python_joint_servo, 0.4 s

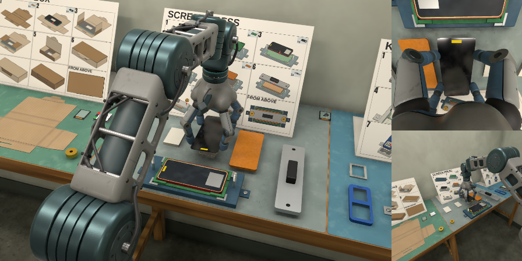R joints -9 -1 46 64 0 70 -50, 709 120 49, 0 0 -100, 48 88 0, 98, tips 0 -58 157, 59 0 158, 0 59 158, -57 0 157. Torso joints 505. Camera 21 -275 647, 67 43 -60, 55 -83 2
arm.servo_j([-0.164, -0.023, 0.796, 1.123, -0.006, 1.224, -0.877])
arm.gripper.move(0.098)
arm.move_thumb(0.000, -0.058, 0.157)
arm.move_index(0.059, 0.000, 0.158)
arm.move_middle(0.000, 0.059, 0.158)
arm.move_ring(-0.057, 0.000, 0.157)
torso.move(0.505)

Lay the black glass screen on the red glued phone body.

arm.servo_j([-0.174, -0.005, 0.736, 1.179, -0.006, 1.228, -0.770])
arm.gripper.move(0.084)
arm.move_thumb(0.000, -0.046, 0.155)
arm.move_index(0.038, 0.000, 0.155)
arm.move_middle(0.003, 0.038, 0.155)
arm.move_ring(-0.037, 0.000, 0.154)
